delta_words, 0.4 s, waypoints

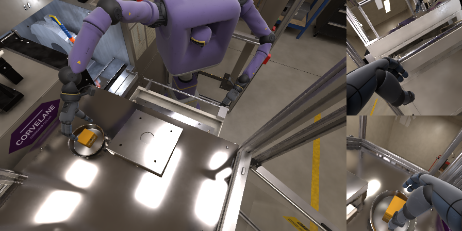R -341 627 274, 21 94 -25, -41 -15 -90, 77, tips 17 -6 106, 26 86 107, 7 86 107. L 376 966 626, -40 88 -24, 40 41 82, 36, tips 17 -15 106, 26 -66 107, 7 -66 107. Camera 2013, 3 88 48, 100 -4 0

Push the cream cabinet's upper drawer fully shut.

R right 45 up 8 away 85 tipnear 1 ccw 8 close 1t500499500i500500500m500500500 L left 2 near 5 tipright 1 open 1t500500500i500501500m500500500
